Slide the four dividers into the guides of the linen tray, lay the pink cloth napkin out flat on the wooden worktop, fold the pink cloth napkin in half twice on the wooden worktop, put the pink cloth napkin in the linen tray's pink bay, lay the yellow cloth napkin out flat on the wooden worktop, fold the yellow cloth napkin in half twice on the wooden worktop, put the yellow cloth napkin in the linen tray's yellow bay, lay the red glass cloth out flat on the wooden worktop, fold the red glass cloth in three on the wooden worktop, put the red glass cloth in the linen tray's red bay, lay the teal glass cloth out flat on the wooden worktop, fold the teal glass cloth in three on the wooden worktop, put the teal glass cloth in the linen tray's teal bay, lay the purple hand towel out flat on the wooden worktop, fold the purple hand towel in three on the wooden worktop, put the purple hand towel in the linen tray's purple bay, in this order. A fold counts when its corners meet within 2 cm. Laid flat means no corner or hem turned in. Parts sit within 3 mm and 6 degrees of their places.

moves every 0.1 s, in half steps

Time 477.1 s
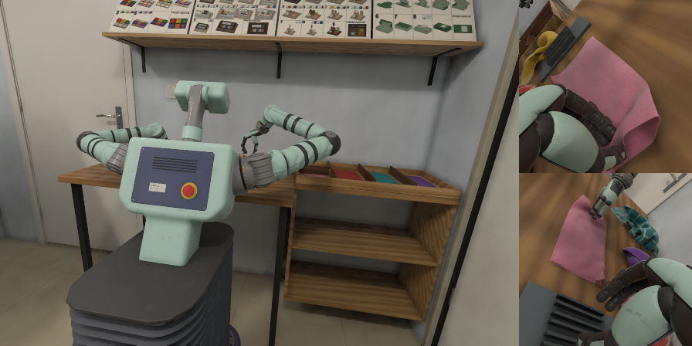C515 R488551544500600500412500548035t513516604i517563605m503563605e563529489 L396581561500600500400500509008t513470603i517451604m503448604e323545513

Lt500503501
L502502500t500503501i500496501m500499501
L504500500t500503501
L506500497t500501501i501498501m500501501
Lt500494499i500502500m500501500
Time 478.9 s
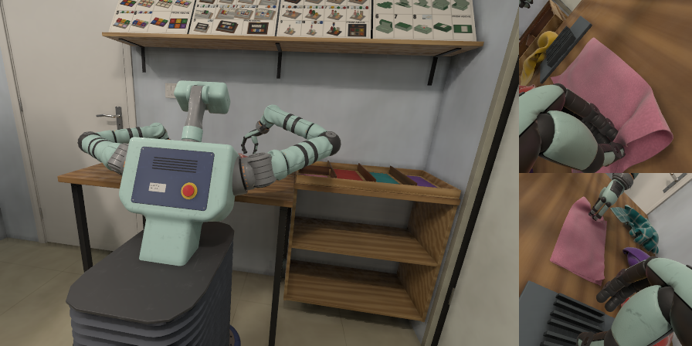C515 R488551544500600500412500548035t513516604i517563605m503563605e563529489 L398581560500600500400500509002t513468604i517454605m503451605e323545514

Lt500497501m500504501
L500500498t500496500i500505500m500505500
Lt500493499i500506498m500505500
Lm500506500
Lt500496499i500502499m500506499
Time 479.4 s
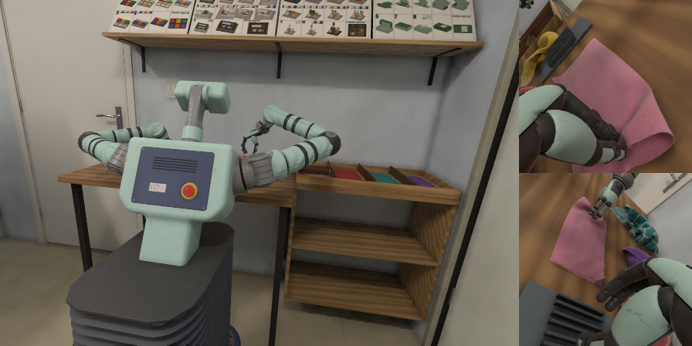C515 R488551544500600500412500548035t513516604i517563605m503563605e563529489 L398581560500600500400500509000t513468606i518457606m503455606e323545514

Lt501489496i500507497m500503498
Lt501481494i499511496m500505497
Lt502476491i498514494m501506496
hold
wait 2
L500496498
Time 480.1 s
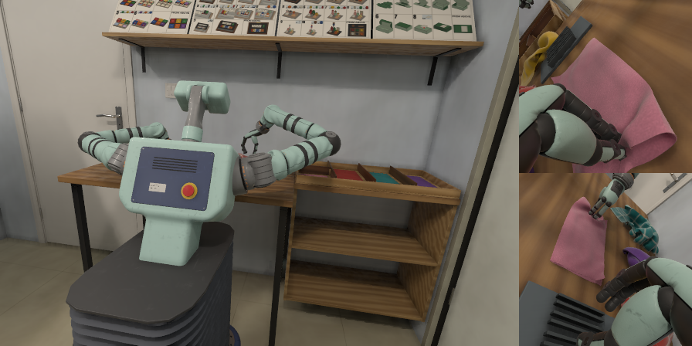C515 R488552544500600500412500548035t513516604i517563605m503563605e563529489 L398581560500600500400500509000t513468606i518459605m504456606e323545514

L500494500
L500488500
L500482500
L500482498
L500484498
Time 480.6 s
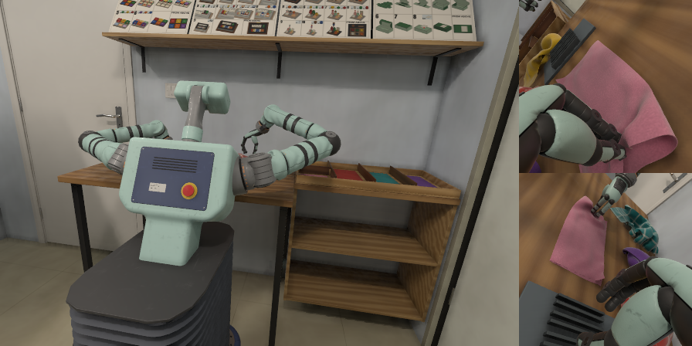C515 R488551544500600500412500548035t513516604i517563605m503563605e563529489 L398578561500600500400500509000t513468606i518459605m504456606e324545515

L500486500
L500488500
hold
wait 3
L498498498t502480493i498511495m500506497
Lt501487496i499506498m500504498
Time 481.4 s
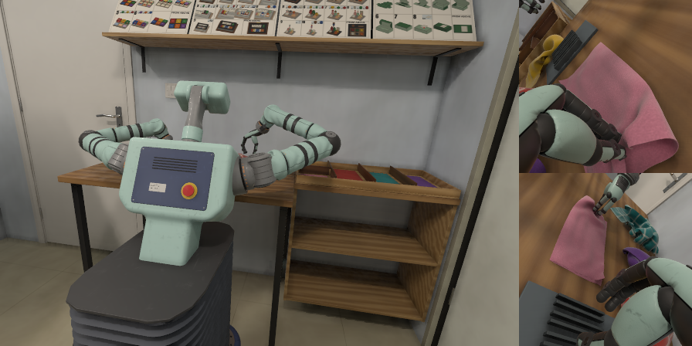C515 R488551544500600500412500548035t513516604i517563605m503563605e563529489 L397576561500600500400500509000t513468606i519459605m504456606e324544515

L498496498t500500498i499493501m499496499
L498494498t500497498i499497500m500501499
L498488496t500502498i499492499m500495499
L500484496t500500499i499494499m500499500
L500482498t500506499i499487499m500494500
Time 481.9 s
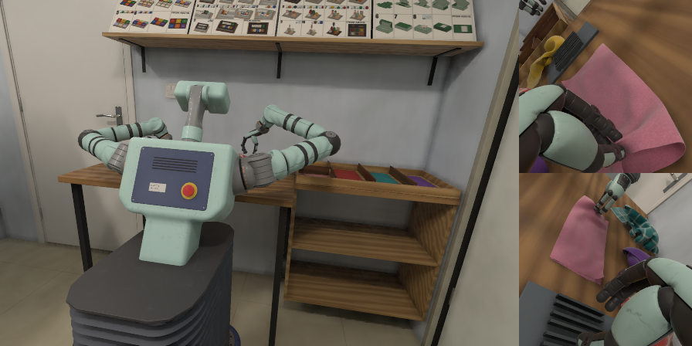C515 R488551544500600500412500548035t513516604i517563605m503563605e563529489 L397575561500600500400500509003t513469604i518453605m504452605e324543514

L498480498t500503500i500495500m500497500
L498482498502500500500t500508500i500494500m500493500
L500486498t500511500i500492500m500489500
L500490498t500514500i500488500m500486500
hold
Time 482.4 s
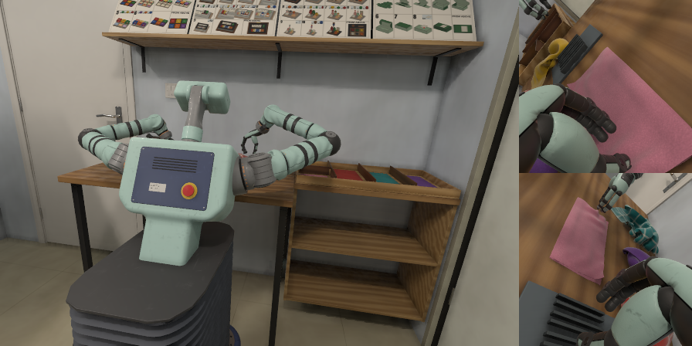C515 R488551544500600500412500548035t513516604i517563605m503563605e563529489 L396571561500600501400500509029t513481604i517440605m504440605e324542514

hold
hold
L500498498500492500500
L500498498500484500500t500502500i500499500m500499500
L500498498500476500500
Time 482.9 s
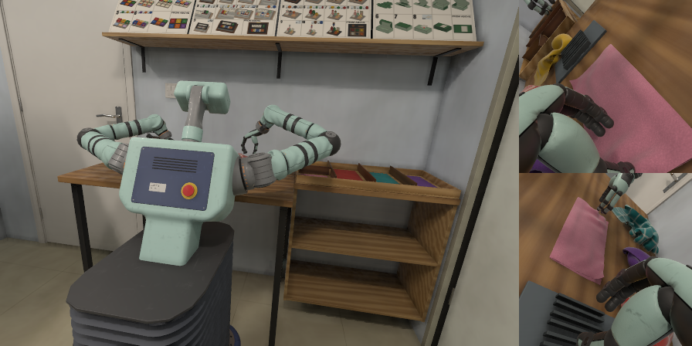C515 R488552544500600500412500548035t513516604i517563605m503563605e563529489 L396571561500600501400500503040t513487604i517435605m504434605e323541513

L498500498500470500500i500498500m500498500
L498500500500466498500
L500500500502466498500t500501500i500498500
L498500500502466500500
L498500500500466500500t500502500i500498500m500499500
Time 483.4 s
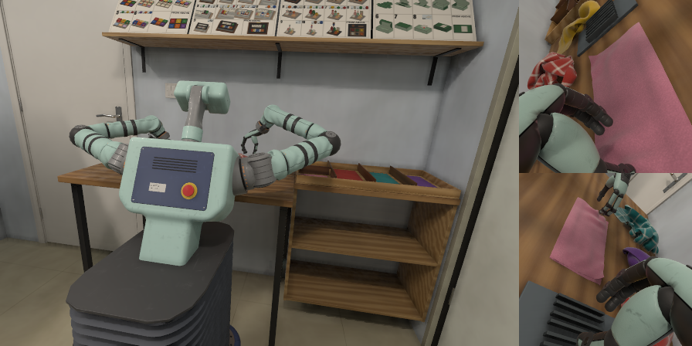C515 R488551544500600500412500548035t513516604i517563605m503563605e563529489 L396572562501600501403501475043t512488604i517432605m504432605e320538507

L498500500500466500500i500499500
L498500500502466500500i500499500m500498500
L498500500502466498500i500499500
L498500500500466498500t500502500i500498500m500498500
L498500500500466500500
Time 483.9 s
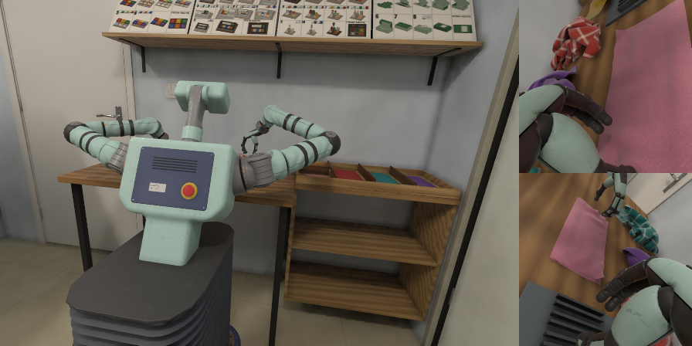C515 R488551544500600500412500548035t513516604i517563605m503563605e563529489 L395573563501600501418502442047t512490604i517430605m504430605e318535503

L498498500502466500500
L498500498502466500500i500499500m500499500
L498500498500466500500t500502500i500499500m500498500
L498500500500466500500i500499500
L498500500500466500500i500498500
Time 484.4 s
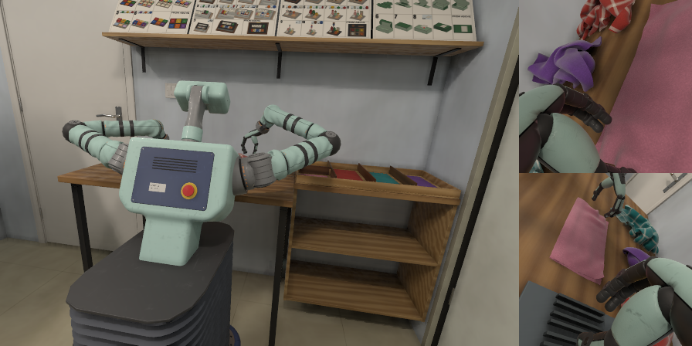C515 R488551544500600500412500548035t513516604i517563605m503563605e563529489 L395574563501600502441502419051t512493604i518429605m504428605e318534503

L498500500502468500500
L498500500502466500500t500502500i500498500m500499500
L498500498500466500500
L498500500500466500500m500498500
L500502500500466500500i500499500
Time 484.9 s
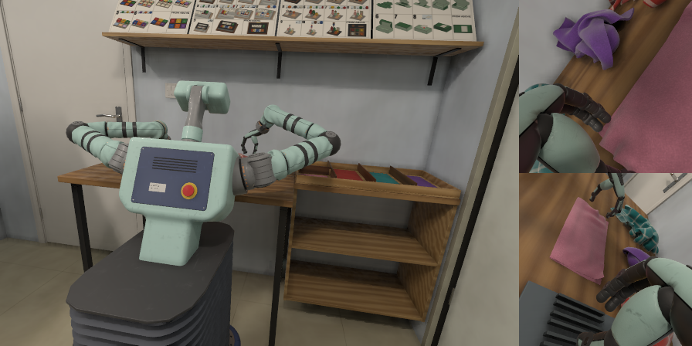C515 R488551544500600500412500548035t513516604i517563605m503563605e563529489 L394575564500600502470502405055t512494604i518427605m504427605e320535506

L498504500502468500500
L498508498502480500500
L500512498500492500500
L500514496
L498514496
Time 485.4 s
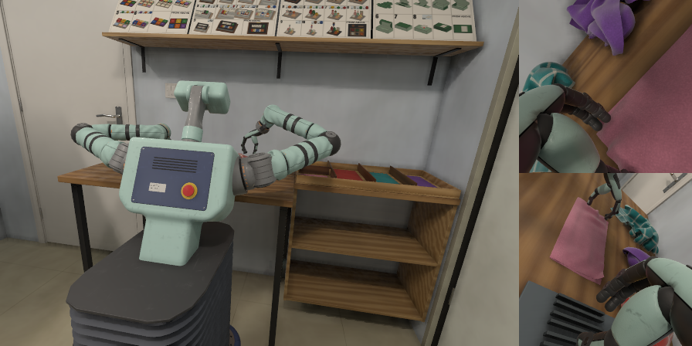C515 R488552544500600500412500548035t513516604i517563605m503563605e563529489 L394578564500600503486503401056t512495604i518426605m504426605e321537509

L498514498
L500512498
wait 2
Lt501501500
hold
Lt501501501
L500498498
hold
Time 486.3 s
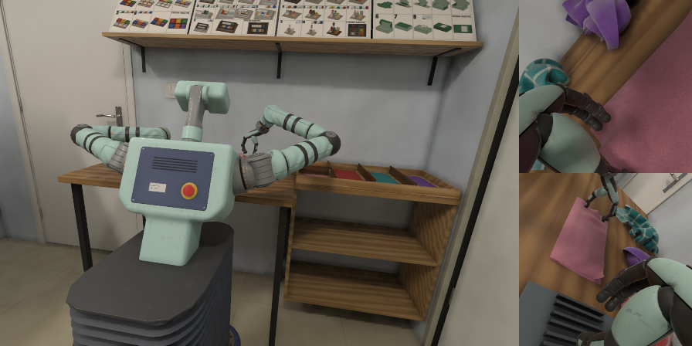C515 R488551544500600500412500548035t513516604i517563605m503563605e563529489 L394581564500600503486503401056t513495605i518426605m504426605e321537509

L500500498t500501500
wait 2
Lt500504500i500498500m500498500
L500498500
Lt501505500i500497500m500497500
L500498502t501505499i500497500m500497500
L500498502t501506499i500497500m500497500
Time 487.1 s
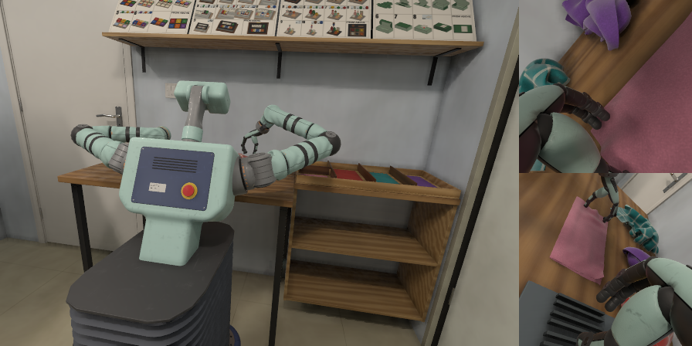C515 R488552544500600500412500548035t513516604i517563605m503563605e563529489 L394581564500600502486502401064t513499605i518423605m503423605e321538509

L500498502t500506499i500497500m500497500
L500498502t500505500
L502498502t500505500i500497500m500497500
L502498502
L500498502
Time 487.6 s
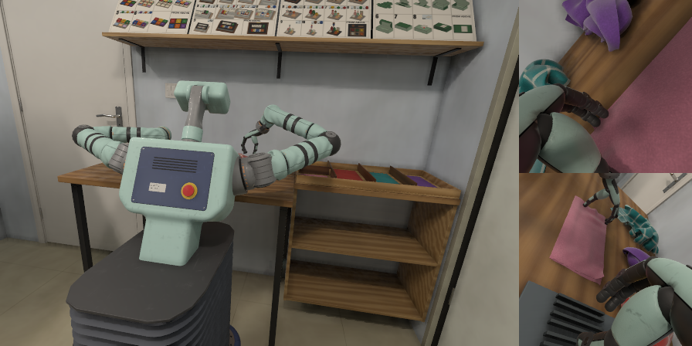C515 R488551544500600500412500548035t513516604i517563605m503563605e563529489 L394581566500600503486502401076t513507604i518418605m503419605e322538510

Lt501500500
R500498498 Lt500499500
Lt500498500
Lt500497500
Lt500496501
L500498498
Lt500496501
L500496498500500500500t500495501
L498492496
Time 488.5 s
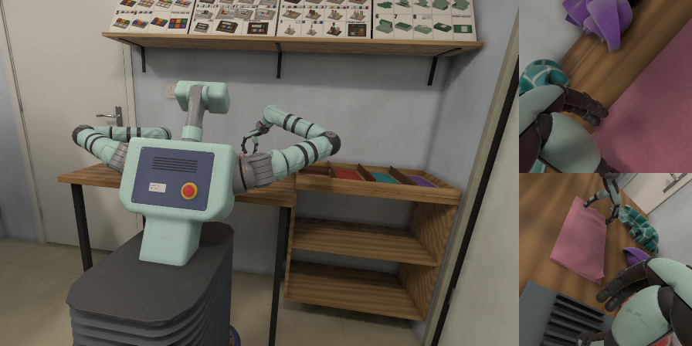C515 R488552544500600500412500548035t513516604i517563605m503563605e563529489 L394581566500600502486502401073t513504604i518418605m503418605e322538510

L497490492498502500500t500495500i500504500m500504500
L497490488t500497500i500503500m500502500
L497492488498500500500t499501499
L495498489496500500500t499497499i500505500m500505500
L495502489t500498500i500503500m500502500
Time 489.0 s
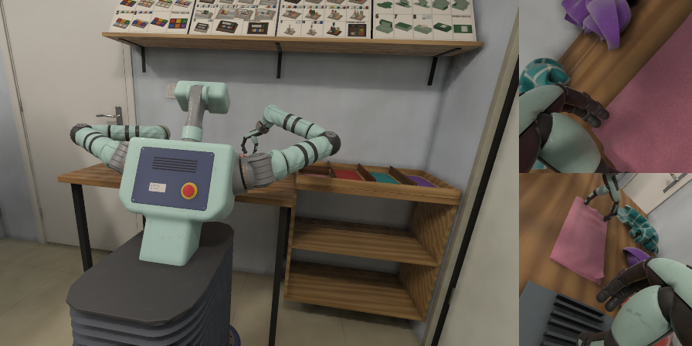C515 R488552544500600500412500548035t513516604i517563605m503563605e563529489 L393580563500600500485500401065t513500604i518422605m503422605e321537508

L497504492t500490501i500507501m500504501
L498504496t500498500i500501500m500501500
Lt500493500i500504500m500503500
L500500496t500489500i500508500m500505500
Lt501488499i500509500m500506500
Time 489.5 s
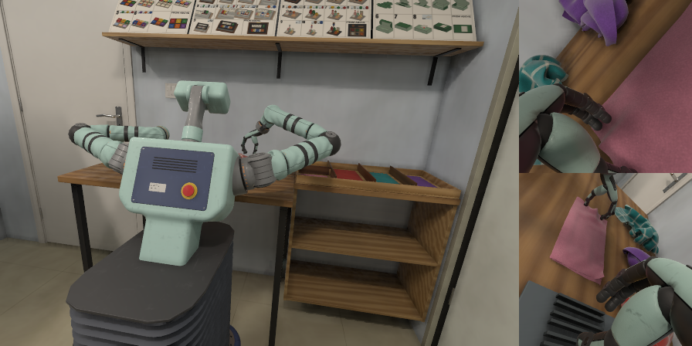C515 R488552544500600500412500548035t513516604i517563605m503563605e563529489 L392581563500600500485500401053t513492605i518427605m503425605e320537507

Lt500493500
Lt500496500i500505500m500505500
Lt500499500i500504500m500504500
Lm500504500
Li500503500m500503500
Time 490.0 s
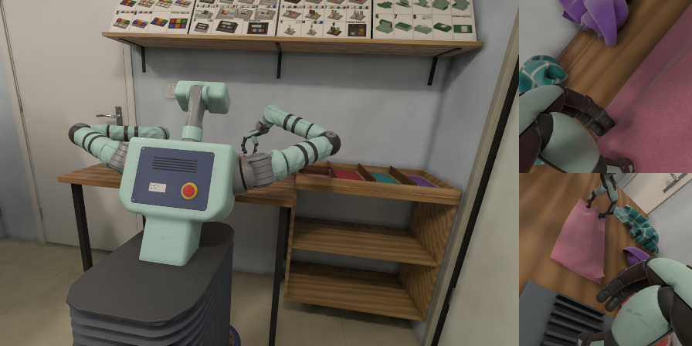C515 R488552544500600500412500548035t513516604i517563605m503563605e563529489 L392581562500600500485500401036t513483604i518435606m504434605e320537507

L500502498
hold
Lm500501500
L500500498
Lt500501500
L500502498
hold
hold
L500500498
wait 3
L500500496500500500500
L500500498502500500500
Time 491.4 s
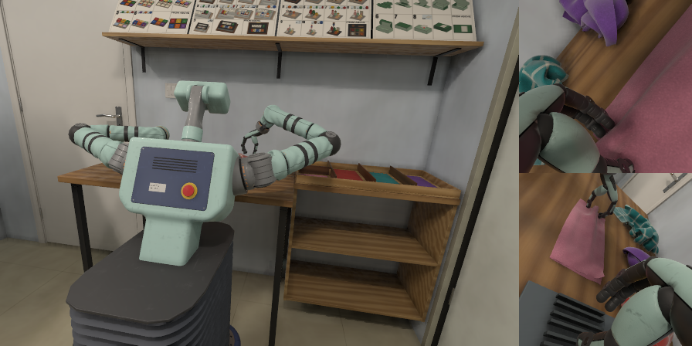C515 R488552544500600500412500548035t513516604i517563605m503563605e563529489 L392581563500600500485500401035t513484604i518436606m504436605e320537507

Lt500502500i500499500m500499500
L500500500t500504500i500498500m500498500
Li500497500m500497500
Lt500506500i500495500m500496500
L500500500t500507500i500492500m500495500
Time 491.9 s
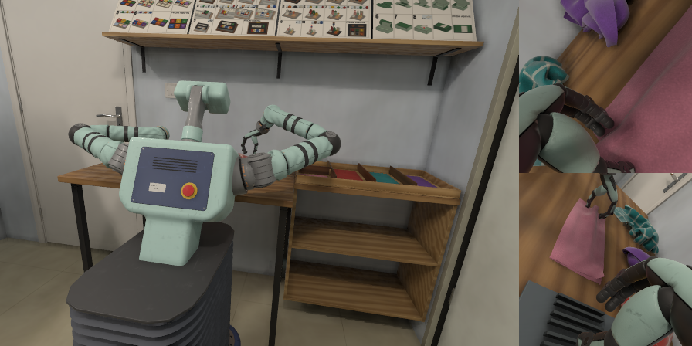C515 R488552544500600500412500548035t513516604i517563605m503563605e563529489 L392581563500600501485501401041t513487604i518435605m504433605e320537507

L500500502t500507500
Lt500506500i500494499
Lt500507500i500493499m500496500
L500500500t500507500i500493499m500495500
L500500502i500498501m500494501
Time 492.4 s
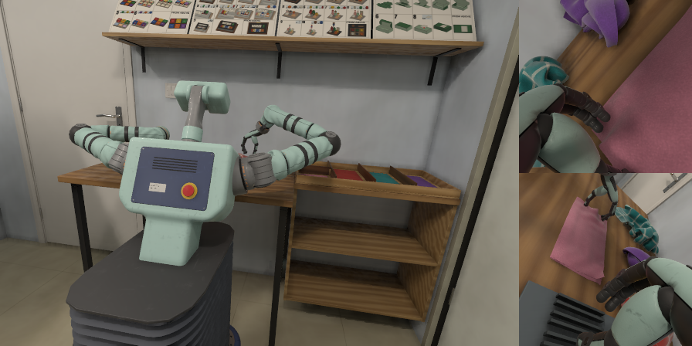C515 R488552544500600500412500548035t513516604i517563605m503563605e563529489 L392581563500600501485501401058t513497604i518424605m504428605e320537508

Li500502501
Lt500501500
Lt500495500i500503500m500501500
Lt500487500i500506500m500504500
Lt501481500i500510500m500506500
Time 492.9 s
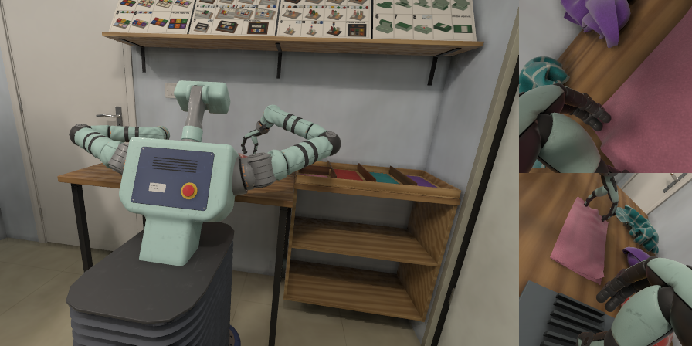C515 R488552544500600500412500548035t513516604i517563605m503563605e563529489 L392581564500600501485501401055t513495604i518427605m504427605e320537508

Lt501485500m500507500
Lt500492499i500506499m500506499
Lt500496499i500505499m500506499
Li500504500m500505500
Lt500499500i500502500
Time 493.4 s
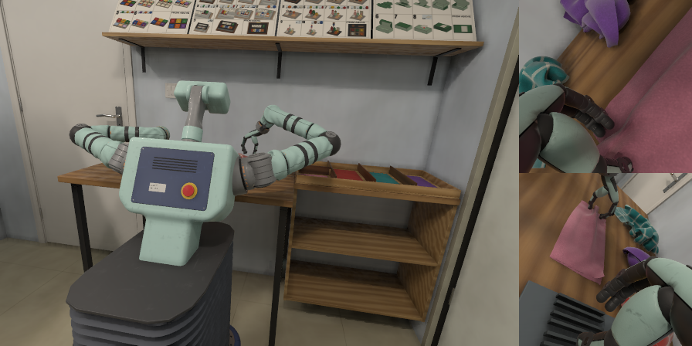C515 R488552544500600500412500548035t513516604i517563605m503563605e563529489 L392581564500600501485501401032t513482604i518437605m504437604e321537508

hold
Lt500501500m500502500
hold
hold
L500498498
Lt500502501
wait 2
Lt500501500
Lt500503500i500498501m500498501
Lt500509500i500492501m500491501
Lt500514500i500487500m500486500
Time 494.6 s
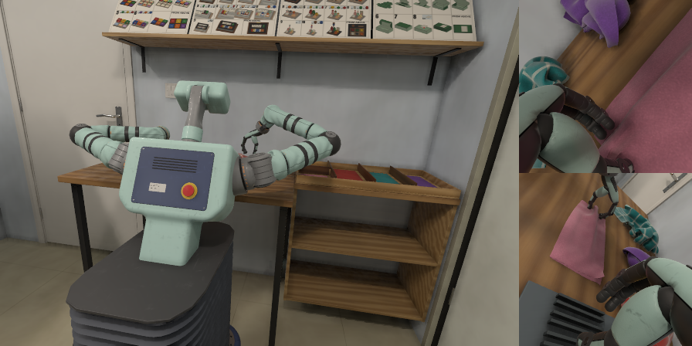C515 R488552544500600500412500548035t513516604i517563605m503563605e563529489 L392581564500600501485501401036t513485604i518436605m504437605e321537508

L500500498t500513500i500487500m500486500
Lt500510500i500490500m500489500
Lt500507500i500494500m500492500
Lt500505500i500496499
Li500500499
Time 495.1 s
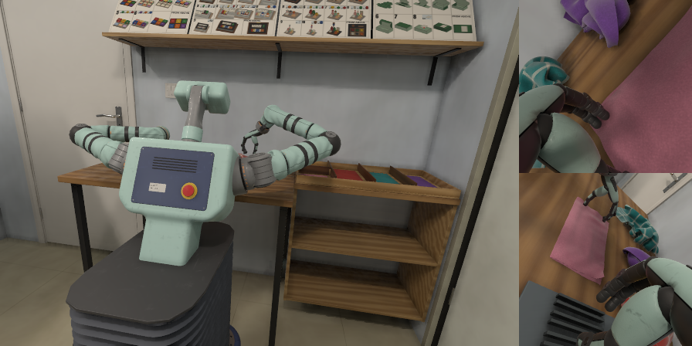C515 R488552544500600500412500548035t513516604i517563605m503563605e563529489 L392581564500600501485501401066t513500604i518421605m504422605e320537508

Lt500497500i500501500m500499500
Lt500491500i500504501m500503500
L500498498t500492500m500502500
Lt500498500i500501500m500501500
Lt500505500i500498500m500498500
Lt500506500i500497500
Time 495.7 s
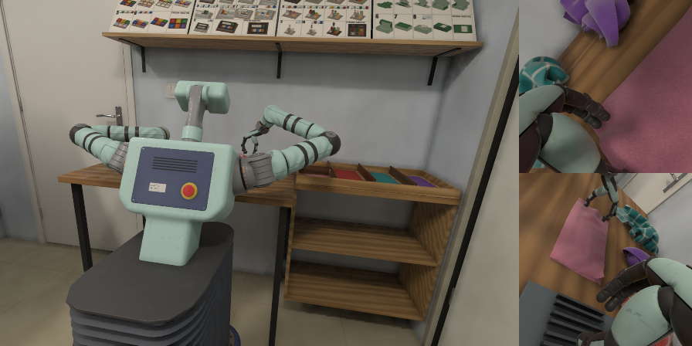C515 R488552544500600500412500548035t513516604i517563605m503563605e563529489 L392581564500600501485501401062t513497605i518423606m504422605e320537508

Lt500506500
Lt500504500i500498500m500498501
Lt500503500
hold
Li500499499
Lt500494501i500503500m500502500
Lt501487501i500507501m500504500
Lt501483500i500510501m500506499
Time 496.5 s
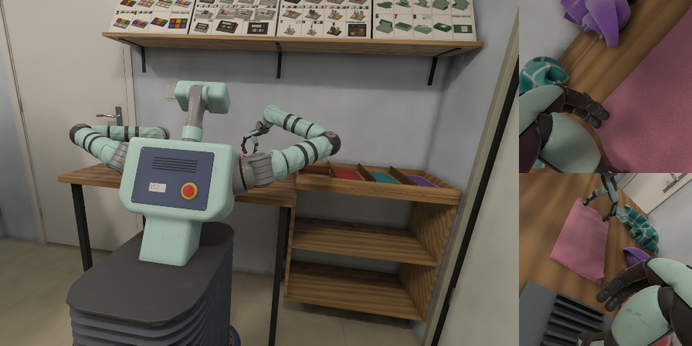C515 R488552544500600500412500548035t513516604i517563605m503563605e563529489 L392581564500600501485501401063t513498605i518423606m504422605e320537508

Lt501488500i500506501m500505500
Li500504500m500504500
Lt500497499i500503499m500504500
Lt500499499
Li500503499m500504500
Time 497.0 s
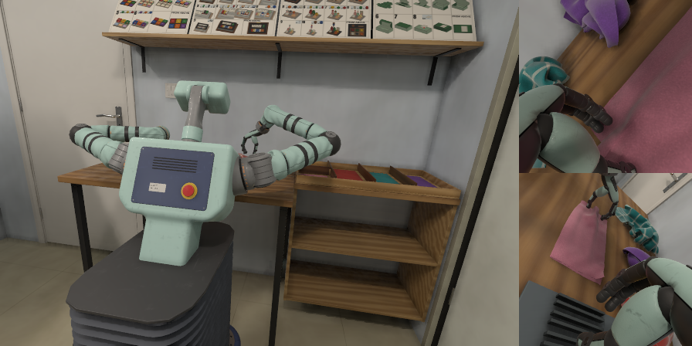C515 R488552544500600500412500548035t513516604i517563605m503563605e563529489 L392581564500600501485501401045t513488605i518431606m504430605e320537508

Lt500499500m500504500
hold
Li500501500m500503500
hold
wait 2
Lt500503500i500497500m500497500
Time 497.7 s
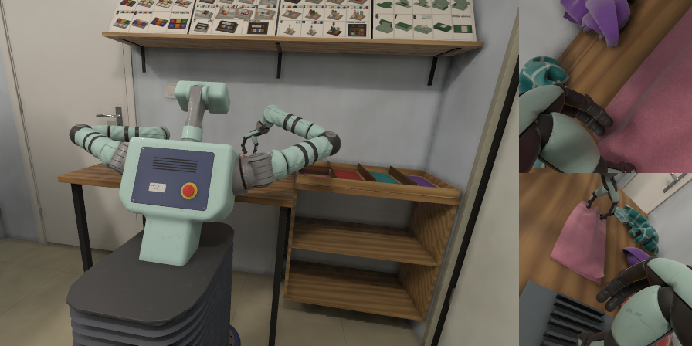C515 R488552544500600500412500548035t513516604i517563605m503563605e563529489 L392581564500600501485501401041t513488605i518433605m504434605e320537508

Lt500510501i500490501m500490501
Lt500515500i500486500m500485500
Lt500515500i500487500m500486500
Lt500512498i500493499m500489499
Lt500508498m500492499
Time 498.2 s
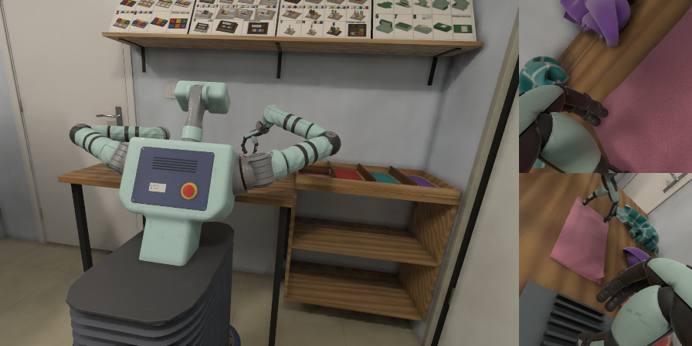C515 R488552544500600500412500548035t513516604i517563605m503563605e563529489 L392581564500600501485501401074t513504605i518417605m504417605e320537508

hold
hold
L500498500t500498500
L500498504t500499501i500499500m499498500
Lt500500501i500497501m499497501
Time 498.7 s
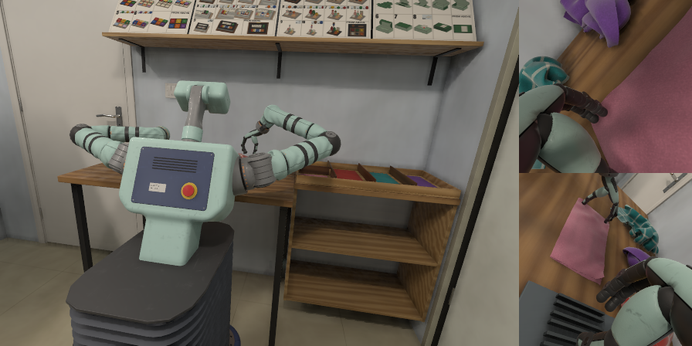C515 R488552544500600500412500548035t513516604i517563605m503563605e563529489 L392581564500600501485501401080t513507604i518416605m503413604e321537508

Li500497500
hold
hold
L500500502m500499500
L500500504i500501500
Lm501500500
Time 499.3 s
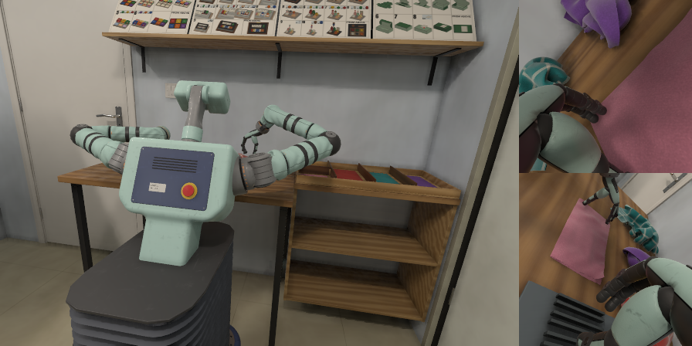C515 R488552544500600500412500548035t513516604i517563605m503563605e563529489 L393581565500600501485501401080t513507604i518414605m503412605e321538509

L500498500
Lm501500500
Lm500501500
Lm500501500
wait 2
R492502501500498500500 L500494498m500501500
R484506504500496500500t500499500m500501500 L500490498
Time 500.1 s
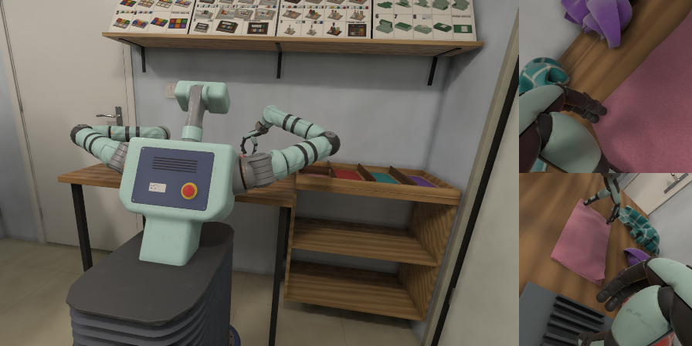C515 R487552544500600500412500547035t513516604i517563605m503563605e563529490 L393581565500600501485501401080t513508604i518414605m503413605e321538509

R479510507500494500500 L500488498
R473510507500492500500i500501500 L500484496
R470510506502492502500 L500482496
R470512506502492502500t500499500m500501500 L500482496
R471514508500492502500 L495482495
